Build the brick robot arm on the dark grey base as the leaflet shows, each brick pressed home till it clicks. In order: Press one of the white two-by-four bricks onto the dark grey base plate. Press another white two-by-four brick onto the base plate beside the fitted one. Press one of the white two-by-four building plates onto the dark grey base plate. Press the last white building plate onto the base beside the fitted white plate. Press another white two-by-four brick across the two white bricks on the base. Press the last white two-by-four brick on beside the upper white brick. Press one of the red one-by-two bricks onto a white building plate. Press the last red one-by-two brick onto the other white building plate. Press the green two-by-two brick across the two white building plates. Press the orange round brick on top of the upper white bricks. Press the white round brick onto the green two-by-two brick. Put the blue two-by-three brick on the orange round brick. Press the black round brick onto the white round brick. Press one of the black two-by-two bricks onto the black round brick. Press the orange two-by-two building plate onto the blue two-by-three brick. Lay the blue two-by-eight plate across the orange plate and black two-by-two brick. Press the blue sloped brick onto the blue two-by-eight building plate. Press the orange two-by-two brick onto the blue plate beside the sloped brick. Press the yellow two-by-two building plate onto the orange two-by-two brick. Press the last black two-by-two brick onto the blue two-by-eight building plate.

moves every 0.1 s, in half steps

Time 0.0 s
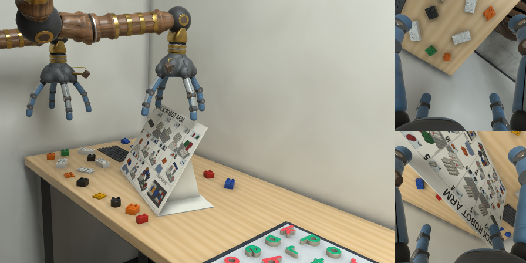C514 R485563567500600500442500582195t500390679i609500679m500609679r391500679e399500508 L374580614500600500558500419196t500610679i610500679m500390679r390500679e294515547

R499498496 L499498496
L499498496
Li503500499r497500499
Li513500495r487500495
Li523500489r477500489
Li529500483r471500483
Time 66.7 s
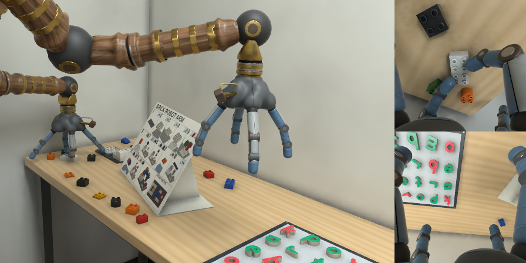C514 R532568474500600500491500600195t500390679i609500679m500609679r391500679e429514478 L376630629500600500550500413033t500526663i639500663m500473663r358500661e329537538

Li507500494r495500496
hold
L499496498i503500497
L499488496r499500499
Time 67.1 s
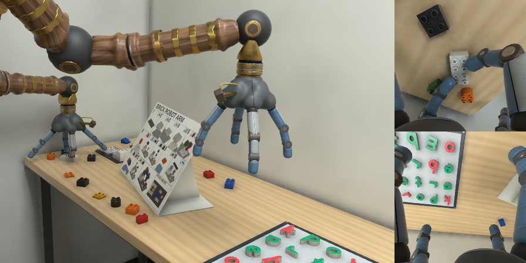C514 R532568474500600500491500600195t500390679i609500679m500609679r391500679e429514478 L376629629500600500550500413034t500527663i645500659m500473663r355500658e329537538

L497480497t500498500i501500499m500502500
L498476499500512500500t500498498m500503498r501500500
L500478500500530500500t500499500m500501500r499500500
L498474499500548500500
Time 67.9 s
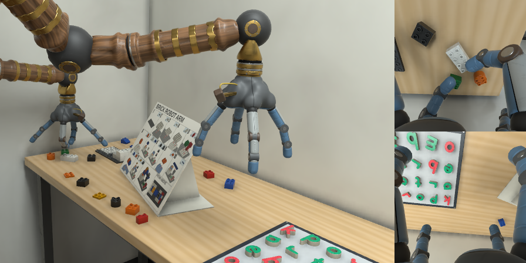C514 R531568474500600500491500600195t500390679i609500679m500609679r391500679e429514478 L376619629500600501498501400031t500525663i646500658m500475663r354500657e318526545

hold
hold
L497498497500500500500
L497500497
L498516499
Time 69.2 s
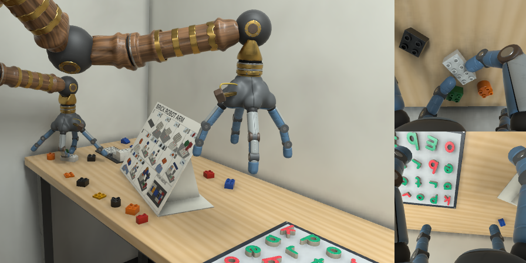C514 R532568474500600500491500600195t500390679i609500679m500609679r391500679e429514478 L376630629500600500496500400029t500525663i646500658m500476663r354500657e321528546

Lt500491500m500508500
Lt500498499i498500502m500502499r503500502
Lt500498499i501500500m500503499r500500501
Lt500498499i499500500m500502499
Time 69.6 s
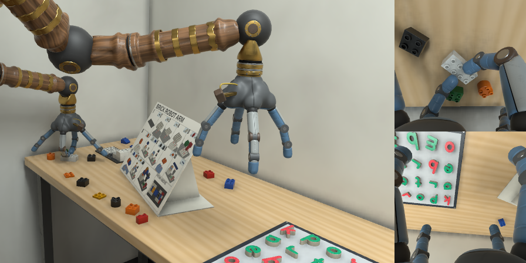C514 R532568474500600500491500600195t500390679i609500679m500609679r391500679e429514478 L376630630500600500496500400018t500519663i646500658m500481663r355500658e321528546

Li499500501r502500502
Li498500502m500502499r504500504
Lr505500504
Li499500500r504500503
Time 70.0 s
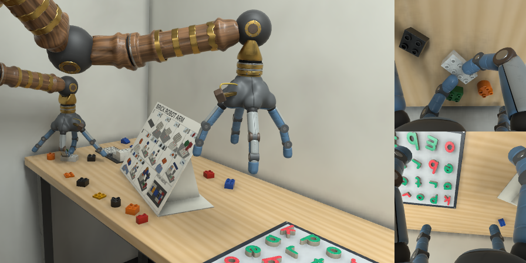C514 R532568474500600500491500600195t500390679i609500679m500609679r391500679e429514478 L376630630500600500496500400018t500518663i643500660m500481663r359500662e321528546

hold
hold
L506480500499494498500i497500502m500504498r501500501
L519460503499488498500t500498499i496500503r503500502
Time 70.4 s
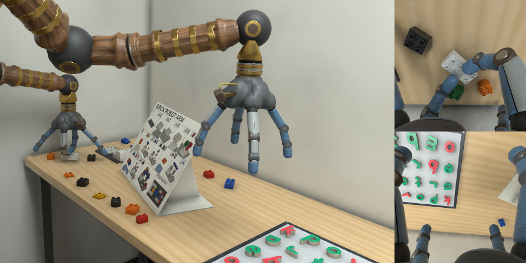C514 R532568474500600500491500600195t500390679i609500679m500609679r391500679e429514478 L377627630500600500499500400018t500518663i640500662m500481663r361500663e321528546

L546452510500478500500i496500503r504500503
L574452519500468500500t500497498i496500503r504500503
L594460524500462500500i496500503r504500503
L602470524500460500500
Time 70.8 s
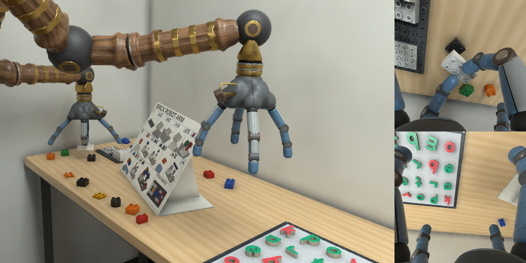C514 R532568474500600500491500600195t500390679i609500679m500609679r391500679e429514478 L394617635500600500524500403017t500518663i635500665m500481664r366500667e329533551

L604480523501460502500i497500503e579528545
L603486526501460502500e580524548
L600492524502460499500e581522544
L593496522502462499500
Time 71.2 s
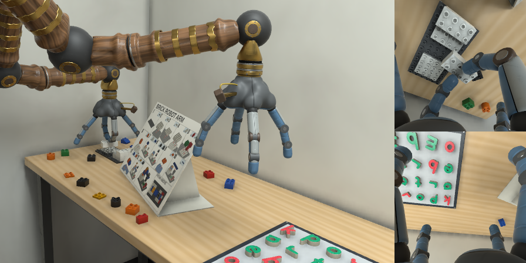C514 R532568474500600500491500600195t500390679i609500679m500609679r391500679e429515479 L417615640500600499553499415017t500518663i633500668m500481664r367500667e347539560

L571502516502470499500
L546508510504478499500
L520504505504488499500
hold
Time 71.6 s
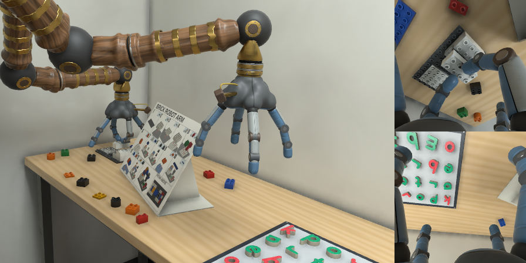C514 R532568474500600500491500600195t500390679i609500679m500609679r391500679e429515479 L426617643499600499565500424017t500518663i633500668m500481664r367500667e357540565

hold
hold
L498498501
L498502501
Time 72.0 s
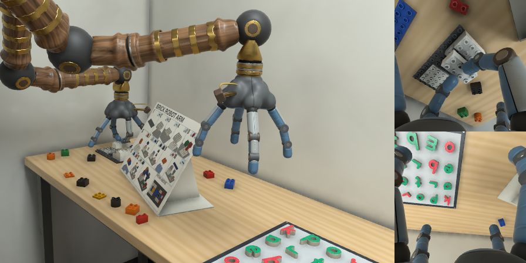C514 R532568474500600500491500600195t500390679i609500679m500609679r391500679e429515478 L426617643500600500565500424017t500518663i633500668m500481664r367500667e357540565

L498510501
L499518498
L499520496
L499516496502498499500
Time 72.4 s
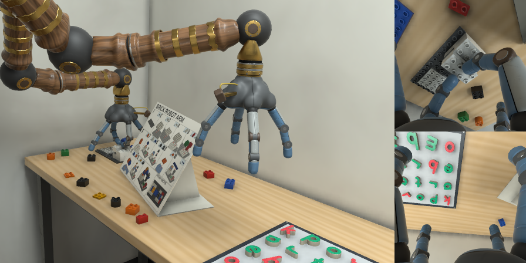C514 R532568474500600500491500600195t500390679i609500679m500609679r391500679e429515479 L426621643500600500565500424017t500518663i633500668m500481664r367500667e358541564

L499510498
L499504498
L498502499
L495500497
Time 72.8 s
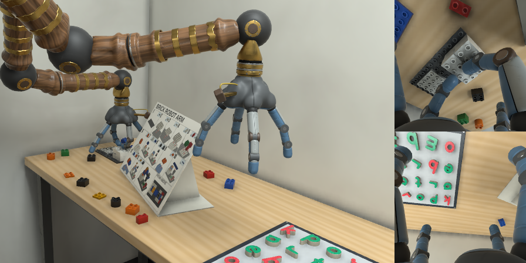C514 R532568474500600500491500600195t500390679i609500679m500609679r391500679e429515479 L426622643500600501565500424017t500518663i633500668m500481664r367500667e358541564

L497502497
L499502496
L499506496
L498510499
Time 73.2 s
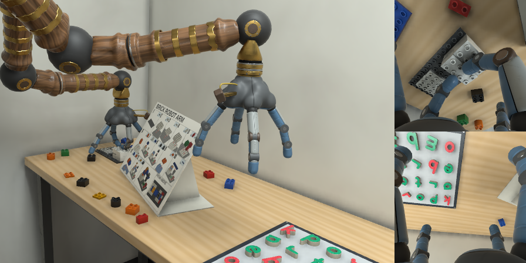C514 R532568474500600500491500600195t500390679i609500679m500609679r391500679e429515479 L426623643500600501565501424018t500518663i633500668m500481663r367500667e358541563

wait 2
L499506498
hold
Lt500498499i500500499m500503498
L498502499t500499500i500500499m500501500
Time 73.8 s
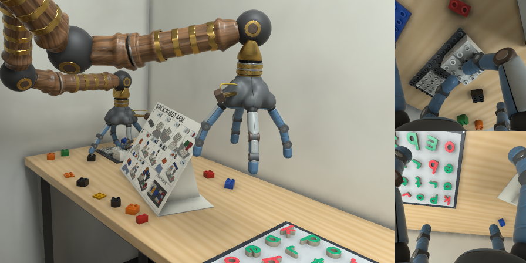C514 R532568474500600500491500600195t500390679i609500679m500609679r391500679e429514479 L426623643500600500565500424018t500518662i632500668m500480663r367500667e358541564

L498500499t500501500i501500500m500499500
L498496499500500500500t500502500i501500500
L499494498t500503500m500497500
L499484498t500505500i501500499m500496500r498500498
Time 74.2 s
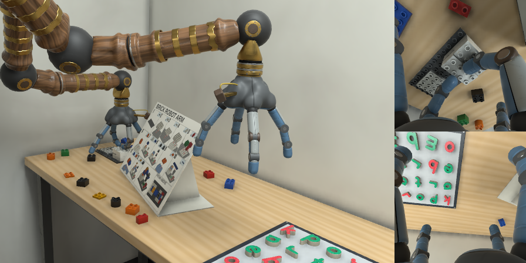C514 R532568474500600500491500600195t500390679i609500679m500609679r391500679e429515479 L426623643500600500565500424022t500520662i631500670m500479663r367500667e358541564

L497478497t500497501i514500488m500503500r487500490
L495484497m500505500
L498496499t500495500r491500493
L499506498t500494500m500506500
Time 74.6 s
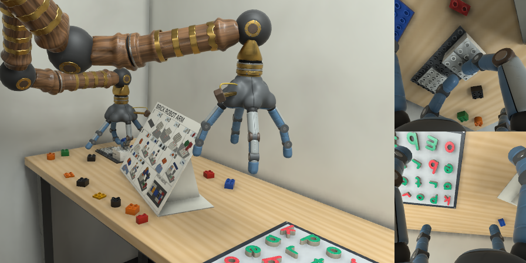C514 R532568474500600500491500600195t500390679i609500679m500609679r391500679e429515479 L426620643500600500565500424014t500516663i640500663m500483663r354500658e357541564

L499512498t500495500m500505500
L499516498t500495500m500505500
L498518499t500495500m500506500
L497522497t500496501m500504501
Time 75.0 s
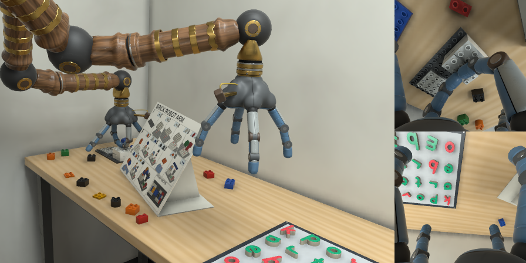C514 R532568474500600500491500600195t500390679i609500679m500609679r391500679e429514479 L426623643500600501565500424000t500508661i640500663m500491661r354500657e358541564

L497528497t500497502m500503502
L499524496m500503502
L499524496t500502501i505500496m500499501r502500501
Lt500502501i504500497m500500501r503500502
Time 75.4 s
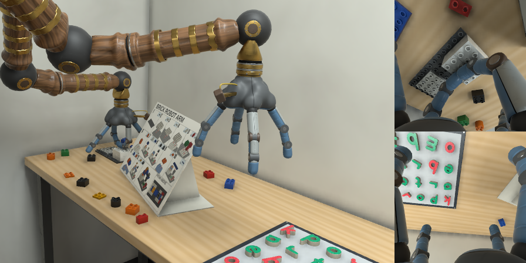C514 R531568474500600500491500600195t500390679i609500679m500609679r391500679e429514479 L426624643500600501565501424000t500507659i641500662m500492660r355500659e359541564

Li502500498r504500503
L499518496t500500502m500502501r503500503
L499506496t500494498i498500502m500511494r504500504
L499492496t500487492i493500506m500520485r507500506
